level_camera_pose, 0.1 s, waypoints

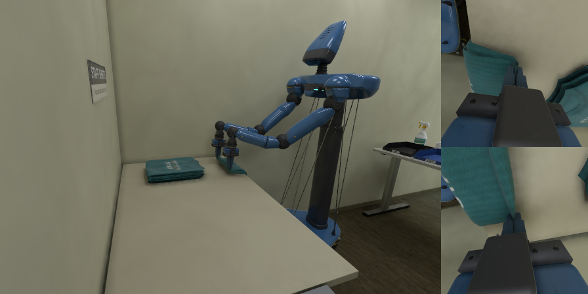R -6 518 1611, -5 100 -2, -94 -5 -34, 6. L 72 516 1392, -6 100 -1, -94 -6 -34, 7. Base. Camera 571, 1 27 96, 100 -3 0
R498629653495600498406495466006 L518629598494600499406494466007 B500500500

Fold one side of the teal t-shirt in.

R498629653494600498406494466003 L518629598495600499406494466004 B519502500
